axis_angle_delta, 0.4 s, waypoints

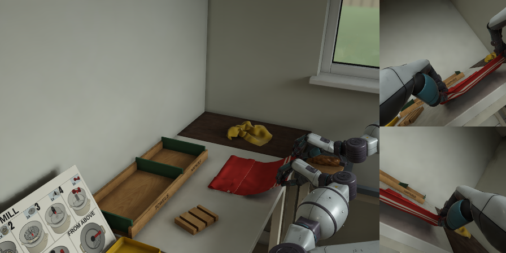R 714 -330 932, 71 -2 -71, 71 -2 71, 0, tips 22 47 154, 30 63 155, 5 64 155. L 699 -84 934, 70 -10 -71, -70 10 -71, 0, tips 20 -45 154, 30 -61 154, 6 -61 155. Base. Camera 342 1370 1803, 43 -81 -41, -88 -48 1

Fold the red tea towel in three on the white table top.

right position: -0.7 1.5 7.0; rotation: 0.01 0.97 0.22 1.0; thumb: 0.1 2.0 -0.7; index: -0.1 -1.2 -0.5; middle: 0.1 -0.6 -0.3
left position: -0.6 1.6 6.9; rotation: 0.22 0.96 -0.18 1.0; thumb: 0.3 -1.7 -0.5; index: -0.1 1.0 -0.4; middle: 0.0 0.5 -0.3
